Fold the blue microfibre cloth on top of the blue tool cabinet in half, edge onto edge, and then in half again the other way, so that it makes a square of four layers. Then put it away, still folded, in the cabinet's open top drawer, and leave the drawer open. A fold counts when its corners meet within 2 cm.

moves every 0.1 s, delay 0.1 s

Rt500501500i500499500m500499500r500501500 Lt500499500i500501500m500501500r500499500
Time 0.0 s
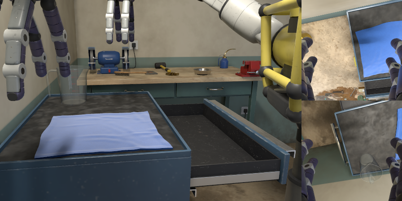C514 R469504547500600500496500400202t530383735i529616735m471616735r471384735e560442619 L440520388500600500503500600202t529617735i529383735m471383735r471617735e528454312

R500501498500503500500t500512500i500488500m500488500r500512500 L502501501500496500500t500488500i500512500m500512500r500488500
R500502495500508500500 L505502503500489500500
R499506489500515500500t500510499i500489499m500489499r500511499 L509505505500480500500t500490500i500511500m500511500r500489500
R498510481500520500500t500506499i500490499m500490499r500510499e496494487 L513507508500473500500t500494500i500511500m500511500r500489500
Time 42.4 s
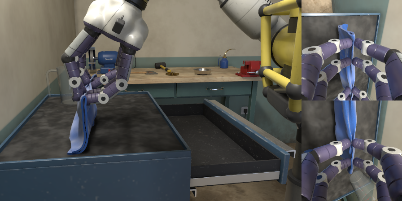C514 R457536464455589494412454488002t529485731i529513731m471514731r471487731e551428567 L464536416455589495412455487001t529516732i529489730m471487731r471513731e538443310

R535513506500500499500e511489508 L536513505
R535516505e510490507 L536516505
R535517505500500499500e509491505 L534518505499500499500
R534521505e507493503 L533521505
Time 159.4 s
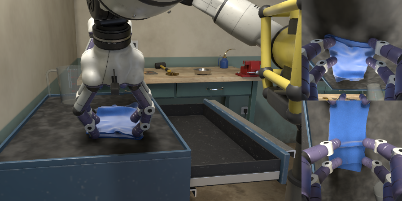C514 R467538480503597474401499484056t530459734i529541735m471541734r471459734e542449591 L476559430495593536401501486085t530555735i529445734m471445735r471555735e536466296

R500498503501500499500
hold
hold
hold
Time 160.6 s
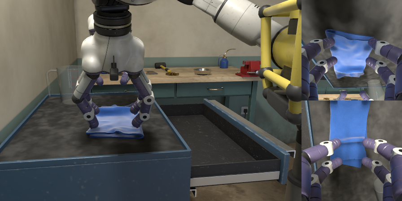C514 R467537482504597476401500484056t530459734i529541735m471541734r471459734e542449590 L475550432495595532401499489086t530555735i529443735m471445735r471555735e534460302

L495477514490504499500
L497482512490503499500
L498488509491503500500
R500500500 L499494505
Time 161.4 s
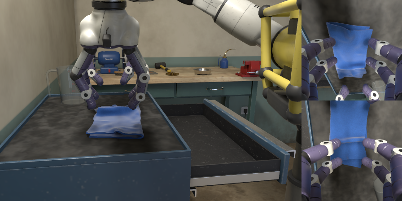C514 R467537482504597476401500484056t530459734i529541735m471541734r471459734e542449590 L474542437498598518400499494085t530555735i529445734m471445735r471555735e529449317

R496512503493500499500t500512500i500488500m500489500r500511500 L495511513495500499500t500488500i500512500m500512500r500488500
R494518505490500498500m500489500r500511500 L494515517493500499500t500488500i500512500m500512500r500488500
R494519505490500498500t500502499i500496499m500496499r500504499e496523523 L495515515493500500500t500489500i500512500m500512500r500488500
R496518502490500498500t500501500i500498500m500497500r500503500e497523523 L497516512494500500500t500497499i500503499m500504499r500496499
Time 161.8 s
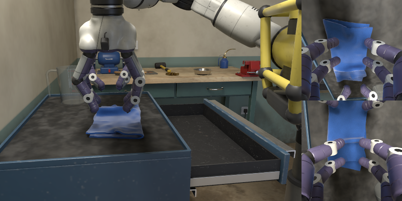C514 R465543483506594465401500484034t530470734i529530734m471531734r471470734e540457598 L472548442499600510400500495059t530542735i529457734m471457735r471542735e523447329

R497517501491500499500t500503499i500496499m500496499r500503499e498523522 L497516511495500501500t500493498i500509498m500509498r500491498
R496518502491500499500t500509498i500489497m500490497r500510497e498523520 L497516511495500501500t500498499i500502499m500503499r500497499
R496518502492500499500t500500501i500500501m500499501r500501501 L499516509495500500500t500494499i500508499m500508498r500492498
R497515502t500501500i500497500m500497500r500503500 L499513506t500501501i500499501m500499501r500501501e495497516
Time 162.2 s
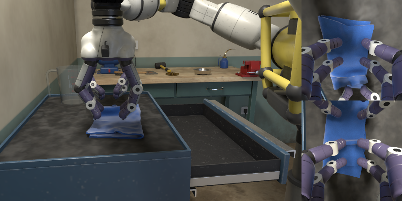C514 R464550483508589455401500484023t530475733i529524733m471525732r471475732e539466606 L471554446500600502400500494048t530536733i529463733m471464733r471536733e518447339

R498514500497501500500t500496501i500505502m500504502r500496502 L500512504499500501500t500499500i500503500m500503500r500496500e497499509
R499512499 L500510501500500501500t500502501i500497501m500497501r500504501e498502503
R500511500t500498501 L501510501i500498501m500498501r500503501
R500511499 L499509500
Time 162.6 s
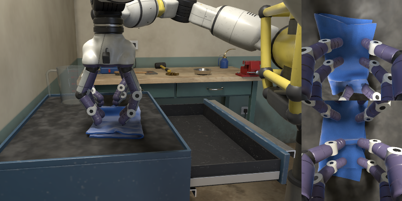C514 R463555483507587452401500484031t530471734i529528735m471528734r471472734e538470607 L471559447499600501400499494048t530537734i529463734m471464734r471536734e517447342

R500509499 L499508500
R500506499
Lt500501500
R500500500
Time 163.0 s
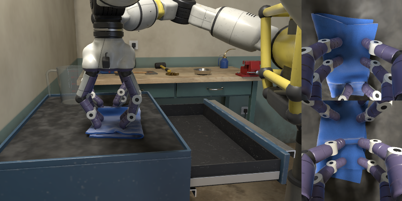C514 R463558483507587452401500484032t530471735i529528735m471528734r471472734e538471608 L470561447499600501400499494049t530537734i529462734m471463734r471537735e516448342

L500502500m500499500
Rr500499501
R500502500
R500503500m500501501 Lt499501501
R500504500r500499500 Lr500501500
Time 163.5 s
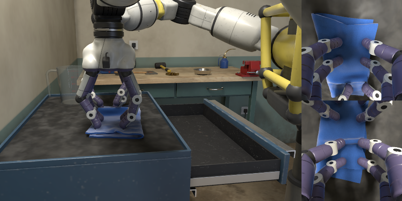C514 R463558483507588452401500484032t530471735i529528735m471528734r471472735e538471608 L470561447499600501400499494050t530538734i529462734m471463734r471537735e516448342

R500505500
Rr500498500
Rm500502500 L501502499500499500500
L502502498t501500500i500499501
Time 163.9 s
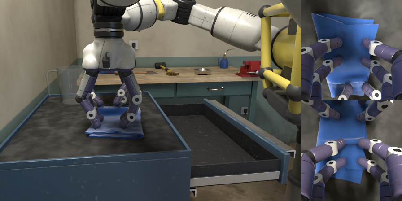C514 R463558483507588452401499484032t530471735i529528735m471528734r471472734e538472608 L471561447499600501400499494050t529538735i529463734m471463734r471538734e516448342

L502501498500498500500
Rr500498501 L503501497t501499500
L503502497500498500500m500498501
Rm500502501 L503502496500497500500
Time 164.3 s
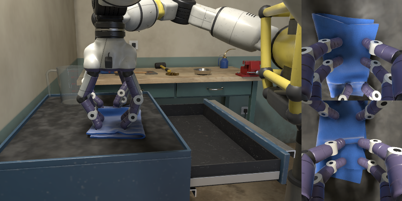C514 R463558483507588452401499484032t530471735i529528735m471529734r471472734e538472608 L471561446498600501400499491049t530538735i529463735m471463734r471538734e517447341

L503501496
Rr500498502 L503502497i500498500
L502502498500499499500t500500499
Rr500497502
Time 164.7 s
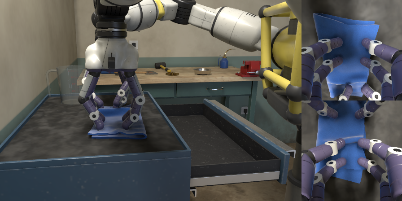C514 R463558483507588452401500484032t530471735i529528735m471529734r471472735e538472608 L472561445499600501401499489049t530538735i529463734m471462735r471538734e518447340

hold
Rm500502502 Li500497501m500499500
L500501499499500500500t499500500
hold
Rm500502501
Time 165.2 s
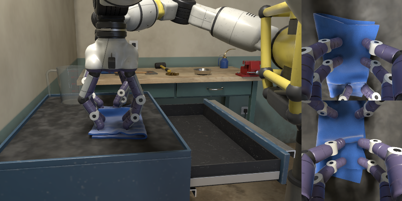C514 R463558483507588452401500484032t530471735i529528735m471528735r471472735e538472607 L472561445499600501401499488050t529538734i529462735m471462735r471538734e518447340

hold
L500502498
L501502497500499500500
Rr500496501 L501502496t501500501r500500501
L501501495500499500500
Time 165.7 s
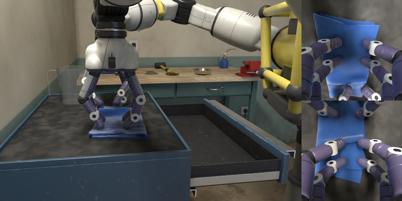C514 R463558483507588452401499484032t530471735i529528735m471528735r471472735e538471608 L473561445499600501401499488050t529538734i529462735m471462735r471538734e518447339

Rm500503500 L501502495
L501502496i500498500m500500501
Rr500496501 L501502497
L500502497499499499500
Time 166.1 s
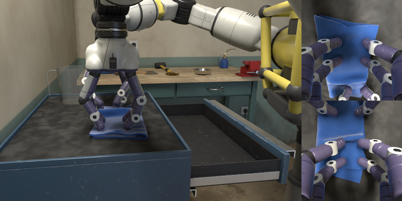C514 R463558482507588452401499484032t530471735i529528735m471529734r471471735e538472608 L473561444498600501401499487051t530538735i529462735m471462735r471538735e519447338

Rr500496501 L500502498m500500499
Li500499500r500500499
Rm500503501
Li500500501
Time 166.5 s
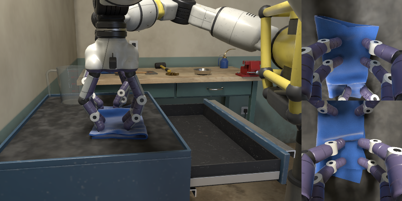C514 R463558482507588452401500484032t530471735i529528735m471529734r471471734e538472607 L473561443499600501401499486051t530538735i529461734m471462734r471537734e519447338

L500503499500500500500r500501500
R499502501 L500504499
Lt500500499
R499501500m500503502 L500504499m500500501
R500500501
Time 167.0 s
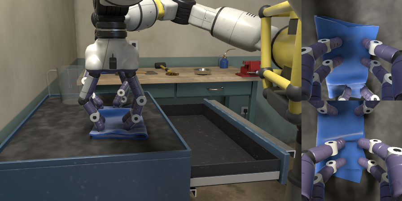C514 R463558483507588452401500484032t530471735i529528735m471529734r471471735e538472607 L473561443499600501401499486051t530538734i529462735m471462734r471538734e518447338

Li500501500
R500501502500501500500m500502501
R500502503500503500500r500498501
R500501505500504500500m500501500
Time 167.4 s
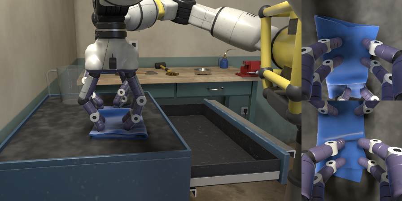C514 R463558483506588452401500486032t530471735i529528735m471530736r471470735e538471609 L473561443499600501401499486050t530538734i529462735m471462735r471538734e518447338

R500501506500505500500r500499500 Lt500500501
R500502507500505500500e506493507
R500502507500505500500
R500501507500506500500m500500499r500500501 Lt499500500r500501501
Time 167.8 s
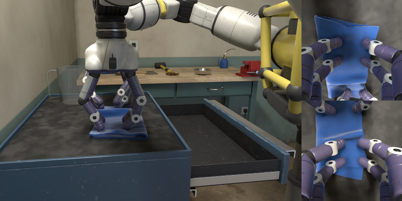C514 R463558485503587452400499493032t530471735i529528735m471530735r471470735e541469611 L473561443499600501401499486050t530538735i529462735m471462735r471538734e518447338

R501501508500506499500m500499499r500501500 Lm500499500
R501501507500506499500
R501501506500505500500
R501501505500504500500m500499500
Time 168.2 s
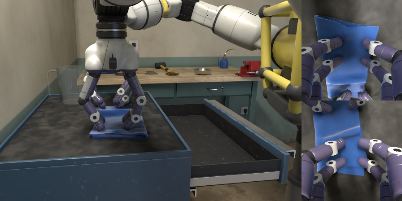C514 R463558488499587451400500502032t530471735i529528735m471530734r471471735e543467615 L473561443499600501401499486050t529538735i529462735m471462735r471538735e518447338

R501501505500504500500 Lt501500500i500500499
R500501504500503500500
R500501503m500499500 Lr500501500
Li500500501
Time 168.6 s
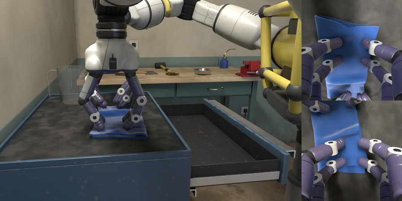C514 R464558489496587451400499506032t530471735i529528735m471529734r471471735e545466617 L473561443499600501401499486049t530537735i529463734m471462735r471538735e518447338

hold
Li500500501
hold
Rr500501500
R499501501501500498500 Lt500501500
R498501501502500495500m500500501 Li500499501
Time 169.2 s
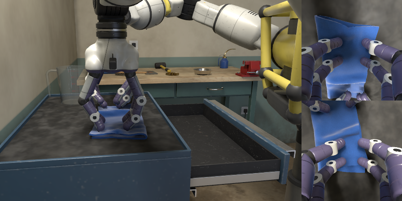C514 R464558490497587451400500506032t530471735i529528735m471529734r471471735e545466616 L473561443499600501401499486049t530538735i529463734m471462735r471538735e518447338

R497502502503500494500
R498502502504499494500
R499503503505500495500e493494482
R499504504507501496500
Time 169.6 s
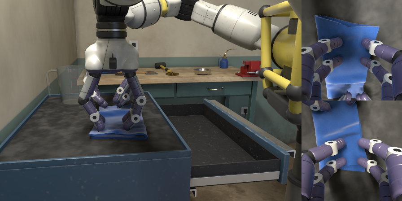C514 R463558491505589455401508506032t530471735i529528735m471527735r471472735e542466611 L473561443499600501401499486049t530538734i529463735m471462735r471538735e518447338

R500503505508502497500m500502500
R500504506507502499500
R500503505505502500500m500503501
R500503503503502500500m500504501 Li500498500
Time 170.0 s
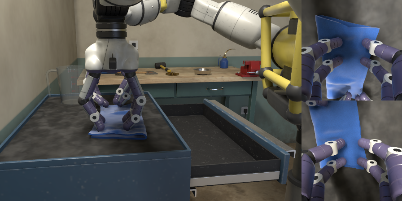C514 R464559493505593463401509509032t530471735i529528735m471527734r471472735e541462606 L473561443499600501401499486050t529538734i529463735m471462735r471538735e518447338

R499502502
R499502501 Lt500500501r500502500
Rm500505502
hold
R500500498 L500502499r500501501
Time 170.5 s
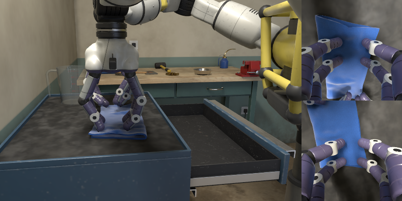C514 R464559493505593464401509510032t530471735i529528735m471527734r471472735e541461605 L473561443499600501401499486050t529538735i529462734m471462735r471538734e518447338

R500497496m500506502 L500500499
R500493496 L500495499i500498501
R501489497 L501490499
R503483498501498500500 L501486501500502500500t500500499
